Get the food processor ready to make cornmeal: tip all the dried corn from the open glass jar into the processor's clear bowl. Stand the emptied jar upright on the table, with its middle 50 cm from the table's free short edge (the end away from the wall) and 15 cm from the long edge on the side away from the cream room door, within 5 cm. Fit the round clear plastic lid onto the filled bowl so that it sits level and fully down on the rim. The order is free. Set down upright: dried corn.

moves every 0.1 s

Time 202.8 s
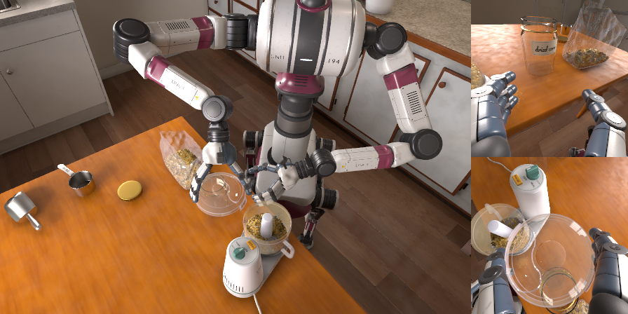C546 R490684390502581442401492486126t500420642i523571647m500577645r477579644e429612465 L517717422407534488487500599109t500564644i523438647m500438646r477438647e649687440

R550503487500498500500
R548505485
R544507483
R538508482500499499500t500509504i500501500r500491504
R530509484t500508504m500495502
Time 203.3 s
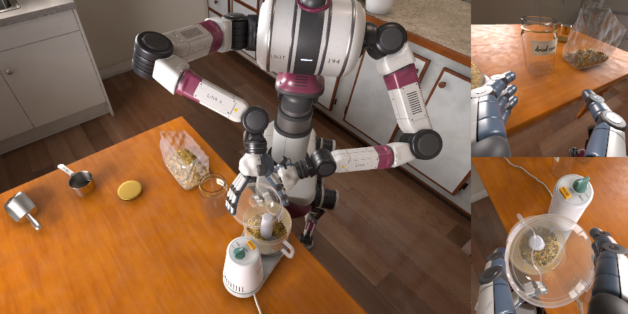C546 R517687381503581442402492484126t500420642i523572647m500577645r477579644e447612446 L517717422407534488487500599109t500564644i523438647m500438646r477438647e649687440

R521510487
R513509490e512510490
R506507494
R502504498i500500499r500492503
Rt500508503m500496501
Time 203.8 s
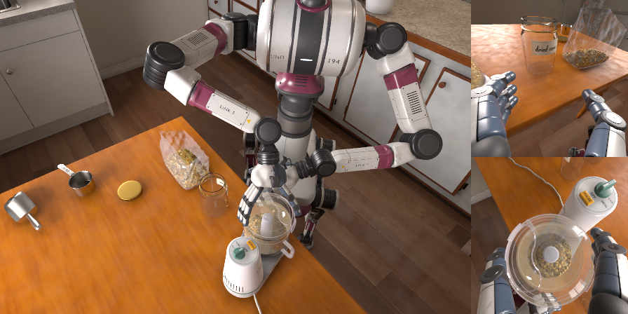C546 R524692376504581442402493483126t500419642i523572647m500577645r477579644e454615441 L517717422407534488487500599109t500564644i523438647m500438646r477438647e649687440

hold
Ri500501500
Rt500509504i500500501m500494502r500490504
R500501500t500511505i500498501m500493503
R499502500499500501500t500512505r500489504e499507500
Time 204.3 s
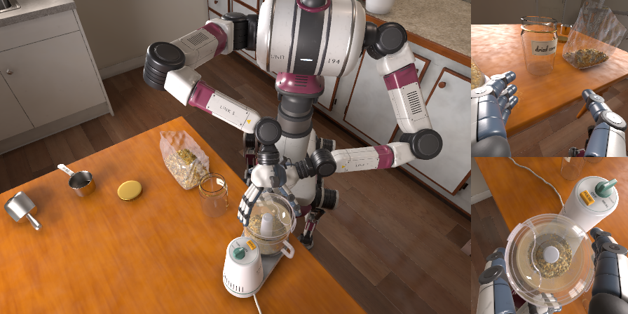C546 R524692376504581442402493483126t500420643i523572647m500577645r477579644e454615441 L517717422407534488487500599109t500564644i523438647m500438646r477438647e649687440

R499504500t500513505m500492503e496512501
R498507500499500500500t500512505i500499500r500489505e496514501
R499508500499500500500e497512501
R500508500r500488505
R500508500t500511505m500493503
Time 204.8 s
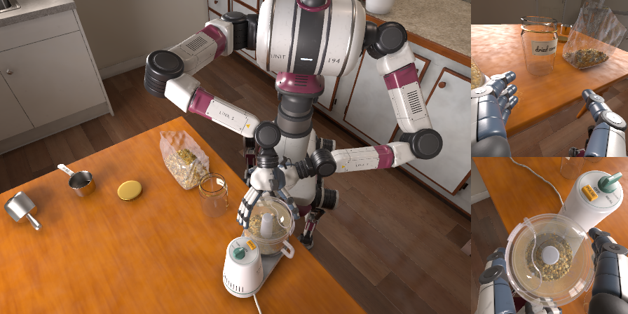C546 R523696376503580440402492483126t500420643i523570647m500577645r477580644e453621441 L517717422407534488487500599109t500564644i523438647m500438646r477438647e649687440

R500508501t500510504i500501500m500494503r500490504e499510500
R500507501t500509504i500502500e498514501
R500507500t500508504m500495502r500491504e498514501
R500506500t500507503i500502499e499510501
R500505500m500496501r500492503
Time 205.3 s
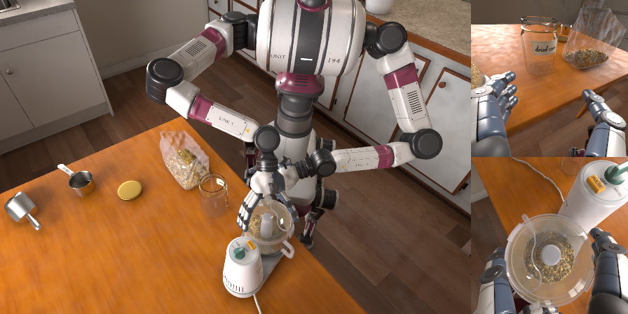C546 R523699376503580440402492483126t500419642i523573647m500577645r477580644e452627441 L517717422407534488487500599109t500564644i523438647m500438646r477438647e649687440

Rt500507503
R500503500
Rt500509504m500495502r500491504
Rt500511504i500499500m500494502r500490504
Rt500512505i500498501m500493503
Rt500519507i500494502m500489504r500485505
R499504500t500529509i500489504m500484506r500480507
R499506500t500530509i500489503m500483506r500479507
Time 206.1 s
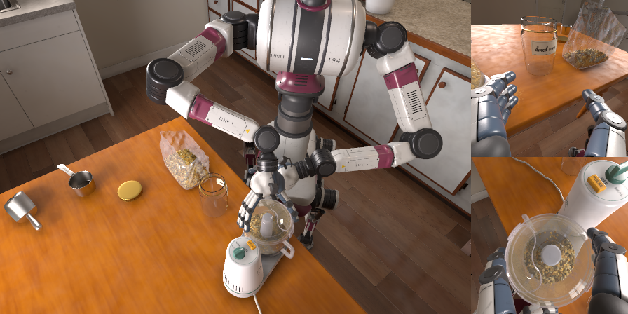C546 R523699377504580440402492483126t500421643i523566649m500577645r477579644e452627441 L517717423407534488487500599109t500564644i523438647m500438646r477438647e649686440

R499508500t500530509m500482506
R499510500r500478507
R499513500t500529508
Rt500532509m500483506r500481507
R498513500
hold
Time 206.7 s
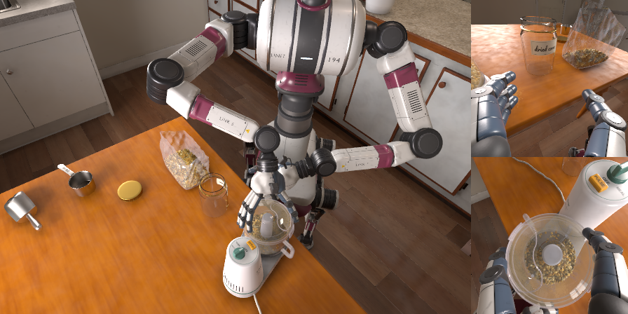C546 R524700377504580440402492482126t500423644i523562650m500579644r477581643e452628441 L517717423407534488487500599109t500564644i523438647m500438646r477438647e649686440

hold
R497510499
R497505499
R497501499
R497498499
R497496499
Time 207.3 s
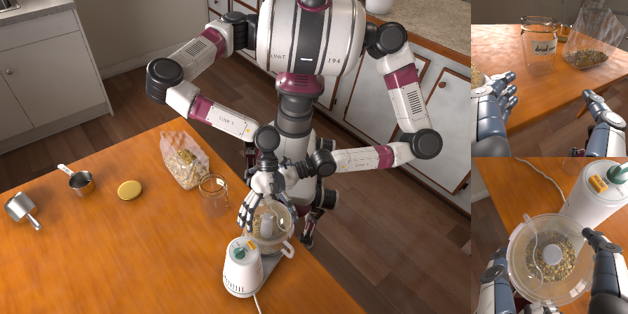C546 R524699377504580441402492483126t500423644i523561650m500578645r477581643e452627441 L517717422407534488487500599109t500564644i523438647m500438646r477438647e649687440

hold
hold
Rt500532508m500484505r500481507
hold
Rt500515505m500492503r500491504
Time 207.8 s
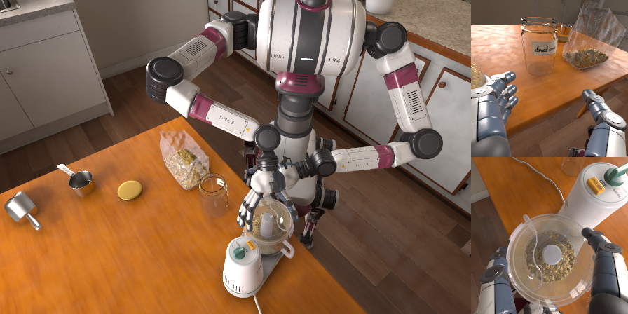C546 R524698377504580440402492483126t500423644i523560650m500578644r477581643e452627441 L517717422407534488487500599109t500564644i523438647m500438646r477438647e649686440

Rt500499500m500500501r500499500
Rt500498499i500502500m500501499r500501499
Rt500498498i500503500m500502498r500502498
Rt500498499i500505500m500504498r500504498
Rt500494496i500514495m500508495r500507495
Rt500486490i500522488m500512491r500512491
